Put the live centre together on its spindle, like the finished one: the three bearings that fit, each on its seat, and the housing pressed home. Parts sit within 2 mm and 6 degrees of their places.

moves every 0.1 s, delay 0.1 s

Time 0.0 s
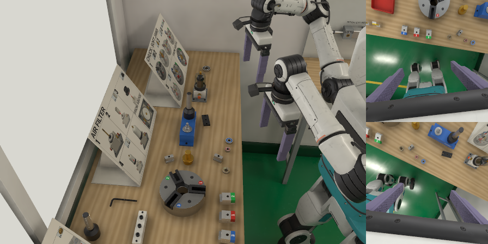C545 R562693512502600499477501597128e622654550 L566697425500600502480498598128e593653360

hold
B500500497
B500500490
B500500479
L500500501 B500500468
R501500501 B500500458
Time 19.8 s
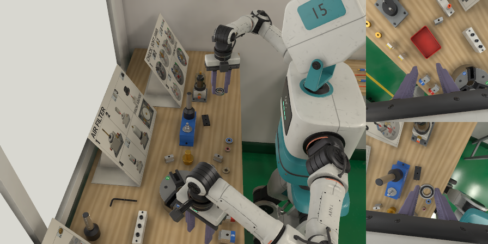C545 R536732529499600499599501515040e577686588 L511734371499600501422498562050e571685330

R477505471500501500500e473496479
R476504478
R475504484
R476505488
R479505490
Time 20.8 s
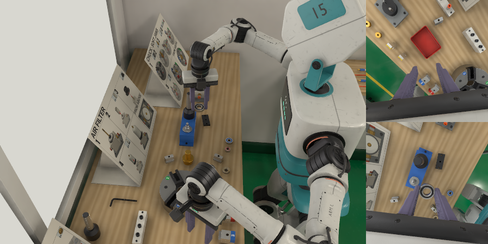C545 R515737511499600499599501514040e557685570 L511734371499600502422498562050e571685330

R499500500
hold
R500499500500501500500
hold
hold
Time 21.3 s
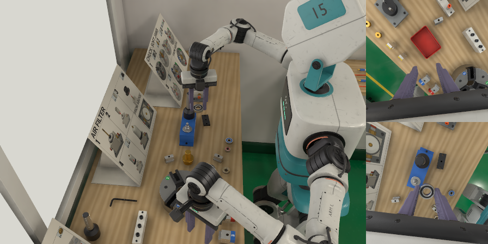C545 R514737511499600499599501514040e556685570 L511734371499600502422498562050e571685330

R498501500
R495502499
R491502497
R488503496
R485504496
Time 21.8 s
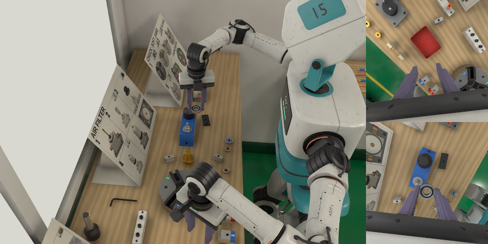C545 R511738510499600499599501514040e555686568 L511734371499600502422498562050e571685330

R484506496
R484510496
R486514496
R492517497
R498519499
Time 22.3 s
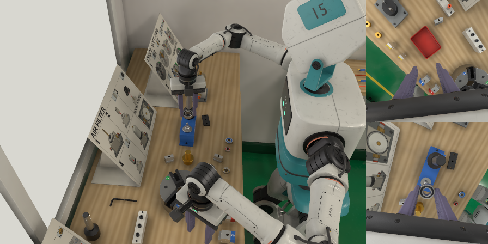C545 R503743508500600499599501514040e551688563 L511734371499600502422498562050e571685330

R501520500
R501519500
R500516500
R500514500
R499510500
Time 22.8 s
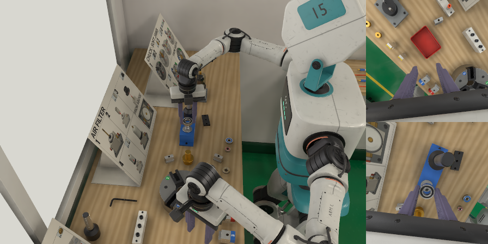C545 R503753508499600499599501514040e551693564 L511734371499600502422498562050e571685330

R499506500
R500503500
hold
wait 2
R500501500
R500502500
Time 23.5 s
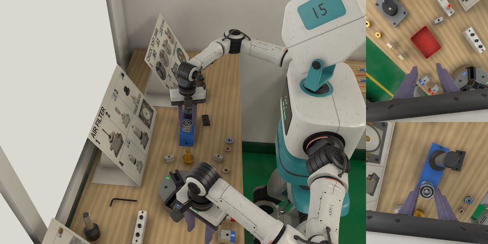C545 R503756508499600499599501514040e551694564 L511734371499600502422498562050e571685330

R500503501
R500504501
R500506501
R500506500
R500506500
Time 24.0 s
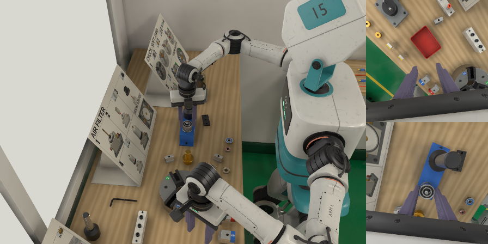C545 R503758508499600499599501514040e551695564 L511734371499600502422498562050e571685330

R500506500
R500507501
R499506501
R499505501
R500504500
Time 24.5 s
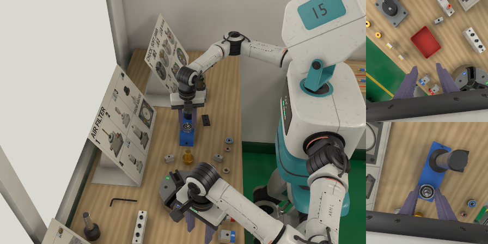C545 R503761508499600498599501514040e552697564 L511734371499600502422498562050e571685330

R500503500
R500504500
hold
hold
R500503500500500500514
R500502500500500500510
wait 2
R500500500
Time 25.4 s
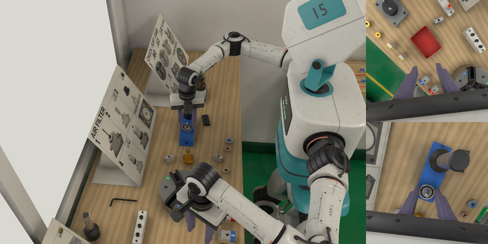C545 R503762508499600499599501514045e552697564 L511734371499600502422498562050e571685330

R501497500
R501497500
hold
hold
hold
hold
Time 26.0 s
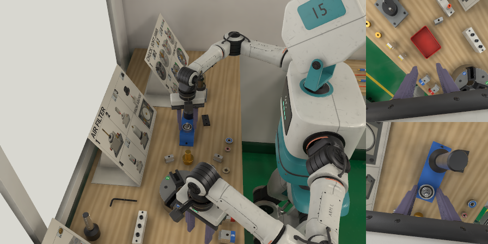C545 R503762508499600499599501514050e552697564 L511734371499600502422498562050e571685330

R500497500
R500494500
R500489500
R500484500
R501479499
R502476497
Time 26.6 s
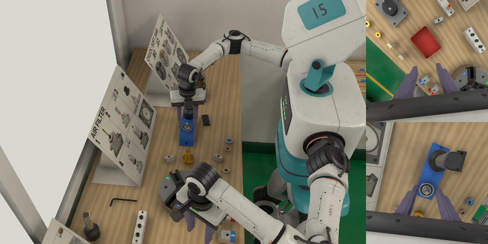C545 R503757508499600498599501514050e552695564 L511734371499600502422498562050e571685330

R508475492
R516477488
R525484483e500489499
R530491480500500500494e500491499
R532497478
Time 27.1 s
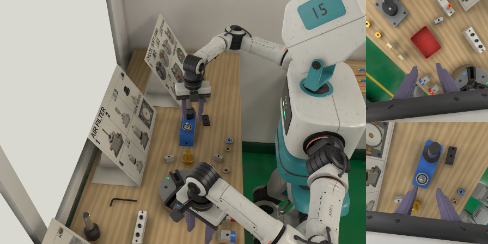C545 R508746504499600499599502514050e551689564 L511734371499600502422498562050e571685330

R532500477
R532502475
R531505473
R528508470
R523509468
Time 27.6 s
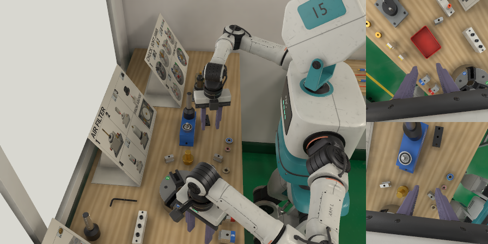C545 R527745490498600499599502514044e549688560 L511734371499600502422498562050e571685330

R518508466
R515509465
R514512464
R514515466
R511519472
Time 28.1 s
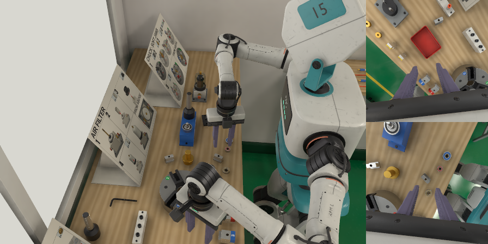C545 R537751471499600499599501514044e542689545 L511734371499600502422498562050e571685330

R508522481
R505525490
R503526497
R501523499
R500518499
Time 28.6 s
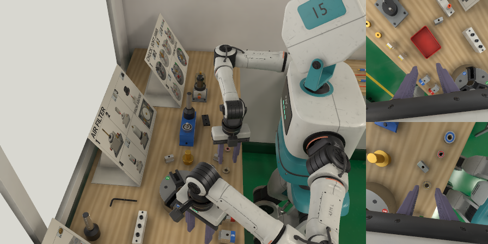C545 R541763462499600499599501513044e540696536 L511734371499600502422498562050e571685330

R499513499
R499509500
hold
R500502500
hold
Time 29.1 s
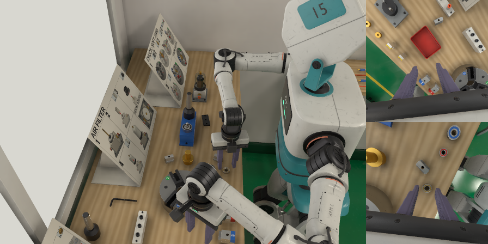C545 R541769462499600499599501514044e540699536 L511734371499600502422498562050e571685330

R500500500
hold
R500502500
R501505499
R501507499
R501508499
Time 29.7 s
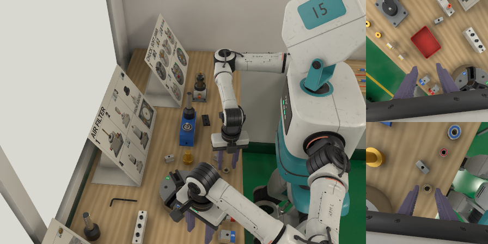C545 R541771462499600498599501514044e540700536 L511734371499600502422498562050e571685330

R501509500
R500509500
R500508500
R500506500
R500503500
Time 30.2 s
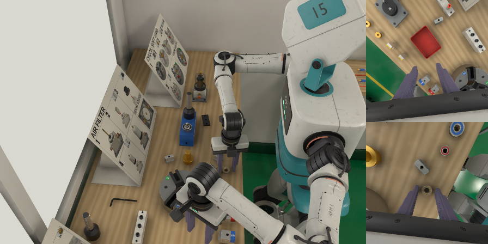C545 R541775462499600499599501514044e540702535 L511734371499600502422498562050e571685330

hold
R500500500500500500460
R500500500500500500460
R500500500500500500460
hold
R500500500500500500473
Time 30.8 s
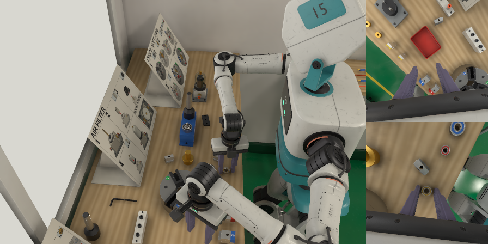C545 R541776462499600499599501514027e540703535 L511734371499600502422498562050e571685330

hold
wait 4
R500497500
R500493500
R500488500
R501485500
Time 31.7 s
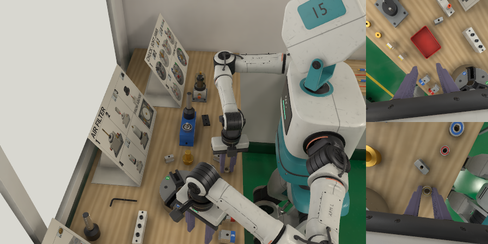C545 R541774462499600498599501514027e540702535 L511734371499600502422498562050e571685330

R501480500
R500476500
R499472503
R497470506
R492470511
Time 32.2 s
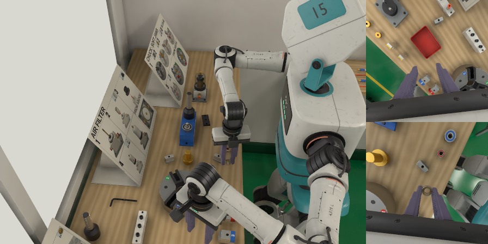C545 R541763462499600498599502514027e540696536 L511734371499600502422498562050e571685330

R487472517
R482477523
R479482526
R479485528
R479488528
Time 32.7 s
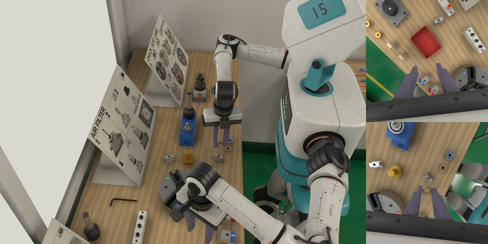C545 R532748474499600498599501514027e543689545 L511734371499600502422498562050e571685330

R477490528
R474491528
R474492528
R476493529
R475495528
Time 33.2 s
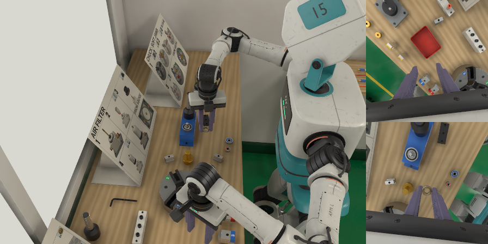C545 R520743489499600498599501514027e547688556 L511734371499600502422498562050e571685330

R474498526
R475501525
R477503524
R480505521
R484508518
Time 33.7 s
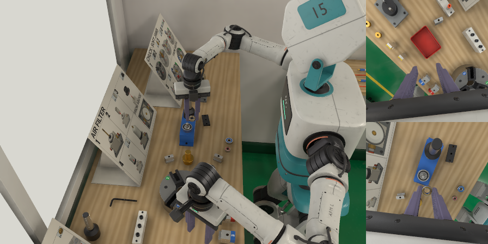C545 R507743503499600498599501514027e550688562 L511734371499600502422498562050e571685330

R490512512
R495515505
R498513502
R500509501
R502507500
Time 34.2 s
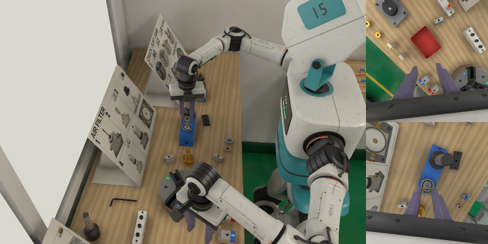C545 R503749508499600499599501514027e551691563 L511734371499600502422498562050e571685330

R501507500
R500507500
R500507500
R500506500
R500506500
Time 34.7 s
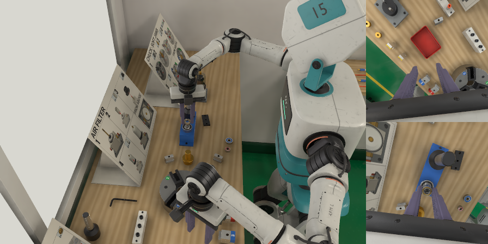C545 R503753508499600499599501514027e551693564 L511734371499600502422498562050e571685330

R500505500
R500504500
R500503500
hold
hold
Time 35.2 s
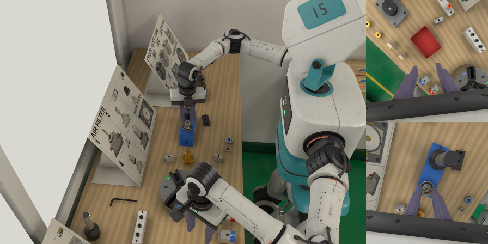C545 R503755508499600499599501514027e551694564 L511734371499600502422498562050e571685330

R500500499
hold
R500500500
hold
R500501500
R500503500
R500504500
R500504501
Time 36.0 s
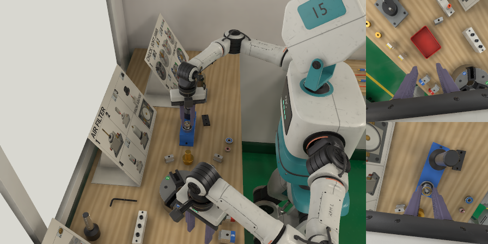C545 R503756507499600499599501514027e551695564 L511734371499600502422498562050e571685330

R500504501
R501505501
R501506500
R500505501
R499504501
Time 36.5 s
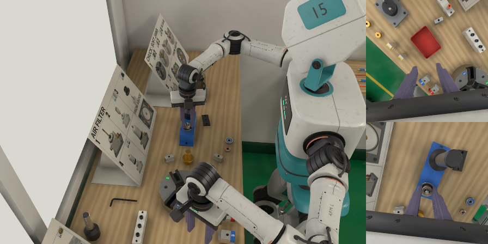C545 R503758508499600499599502514027e551696564 L511734371499600502422498562050e571685330

R499503500
hold
hold
R500502501500500500515
R500501501500500500511
hold
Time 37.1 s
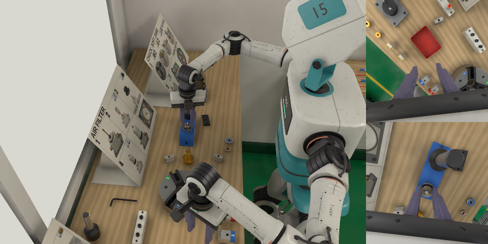C545 R503759508499600498599501514027e551696564 L511734371499600502422498562050e571685330

hold
R500499500
R500497500
hold
hold
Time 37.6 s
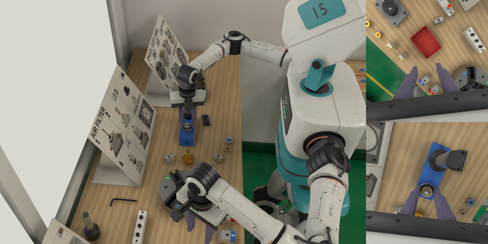C545 R503759508499600499599501514038e552696564 L511734371499600502422498562050e571685330

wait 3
R500496500
R500491500
R500485500e500489500 Le500501500
R501480500
R506475498
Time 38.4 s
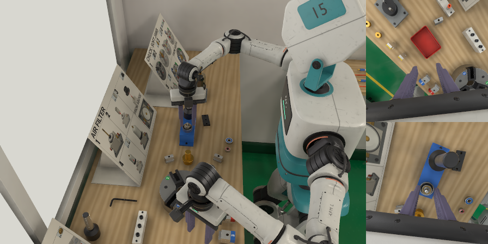C545 R503755508499600498599501514038e552693564 L511734371499600502422498562050e571685330

R513475496
R524482492
R533492489
R538500487
R538504485
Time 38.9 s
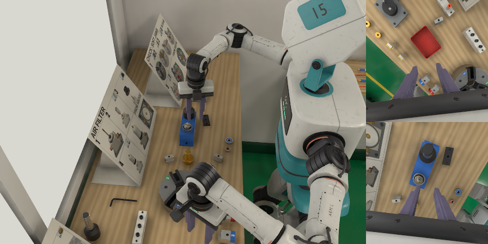C545 R513745505498600499599502514038e553689566 L511734371499600502422498562050e571685330

R538505483
R538506482
R537507481
R534509480
R529516482
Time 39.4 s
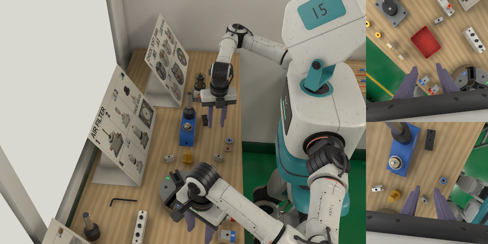C545 R531747497498600499599502514038e553690566 L511734371499600502422498562050e571685330

R525523486
R517528490
R509530493e497512495
R503528497 Le501497500
R500523500
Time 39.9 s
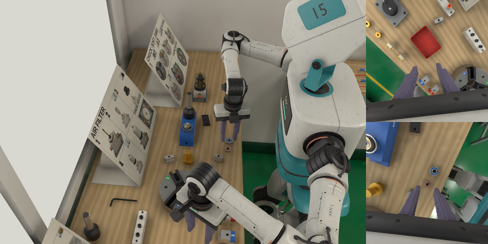C545 R545760488499600499599501514038e550695562 L511734371499600502422498562050e571685330

R500517501
R501511501
R500505501
hold
R500500500
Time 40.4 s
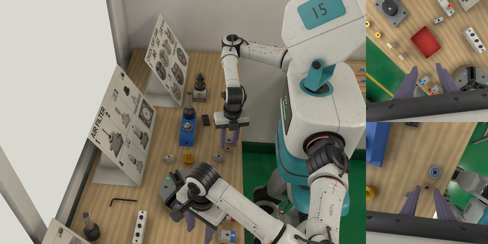C545 R545769488499600499599501514038e550699562 L511734371499600502422498562050e571684330

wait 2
R500502500
R500505500
R499508500
R499510500
R500511501
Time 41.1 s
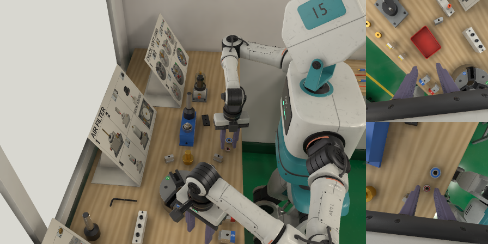C545 R545771488499600499599501514038e551700562 L511734371499600502422498562050e571684330

R501511501
R500509501
R500507500
hold
hold
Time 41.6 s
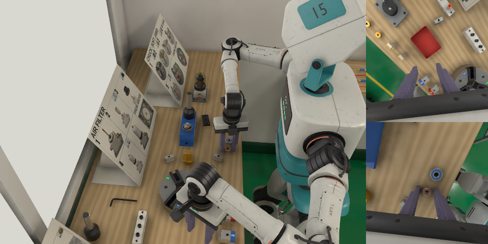C545 R545776489499600499599501514038e551703562 L511734371499600502422498562050e571684330

hold
R500500500500500500463
hold
hold
hold
hold
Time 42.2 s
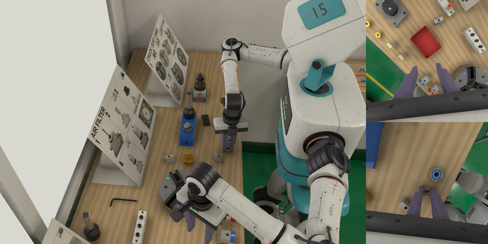C545 R545776489499600499599501514021e551703562 L511734371499600502422498562050e571684330

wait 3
R500497500
R500493500
R500488500
R500484500
R500480499
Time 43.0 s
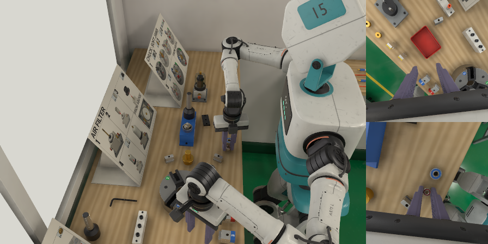C545 R545772489499600499599501514021e551702562 L511734371499600502422498562050e571684330

R500476499
R499472500
R497469501
R492467504
R487468507
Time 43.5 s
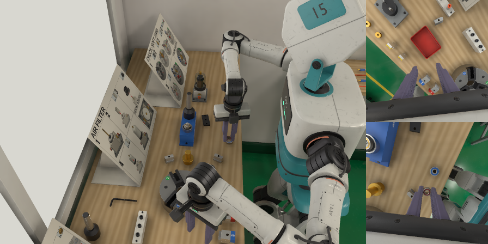C545 R544758489499600498599502514021e550695563 L511734371499600502422498562050e571684330

R480473510
R474479512
R470485513
R468489513
R467492514
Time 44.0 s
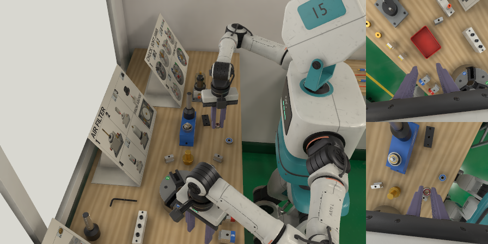C545 R531745495499600498599501514021e552689565 L511734371499600502422498562050e571684330

R467493515
R466494515
R466496515
R467500515
R470504514
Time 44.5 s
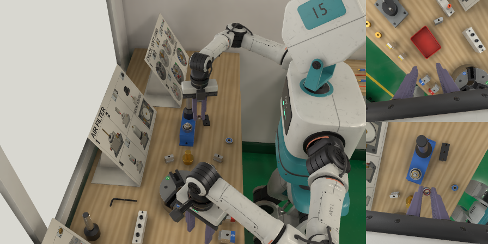C545 R513742503500600498599501514021e552688565 L511734371499600502422498562050e571684330

R476510512
R483514509
R491517505
R496517501
R499513501
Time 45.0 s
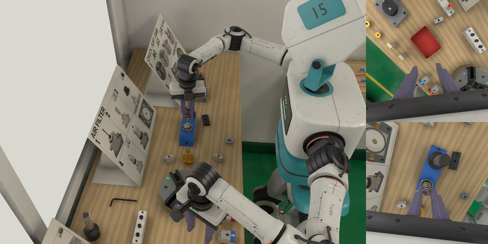C545 R503749508499600499599501514021e551691564 L511734371499600502422498562050e571684330

R500509500
R500505500
hold
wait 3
R500501500
R500502500
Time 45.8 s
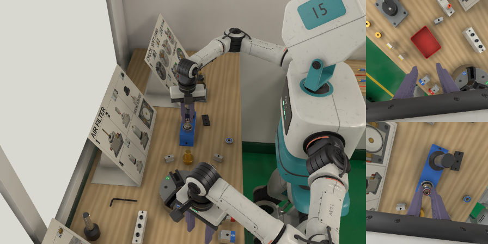C545 R503752508499600499599501514021e551693564 L511734371499600502422498562050e571684330

R501504500
R501505500
R500505500
R500505499
R500505499
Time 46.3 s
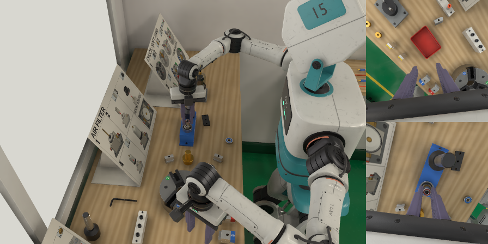C545 R503754508499600499599501514021e551694564 L511734371499600502422498562050e571684330

R500505500
R500504500
R499504500
R499504500
hold
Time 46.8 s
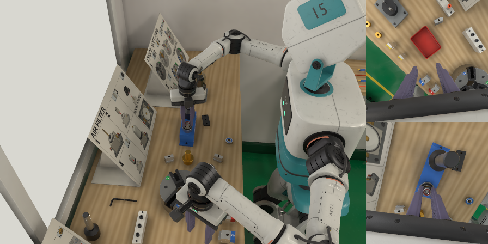C545 R503757508499600499599501514021e551695564 L511734371499600502422498562050e571684330

R499502499
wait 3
R500501499500500500514
hold
R499500499
hold
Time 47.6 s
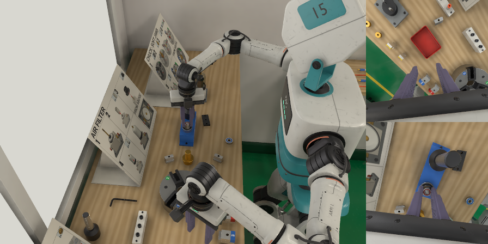C545 R503757508499600499599501513021e551695564 L511734371499600502422498562050e571684330

R500499501
R500498502
R500498501
hold
hold
R500496500500498500500
